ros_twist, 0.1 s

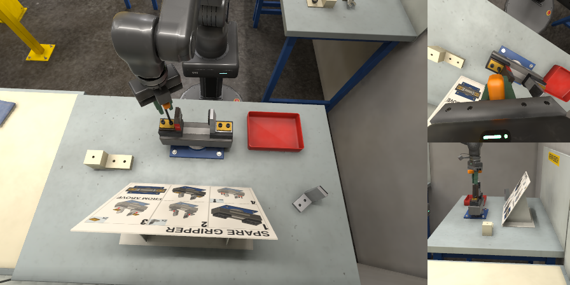R 520 -122 230, 0 0 -100, -52 85 0, 17. Camera 830 9 719, -39 1 -92, -1 100 2

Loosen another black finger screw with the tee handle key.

twist: {linear: {x: 0.000, y: -0.002, z: -0.023}, angular: {x: 0.00, y: 0.00, z: -0.03}}
gripper: {position: 0.000}
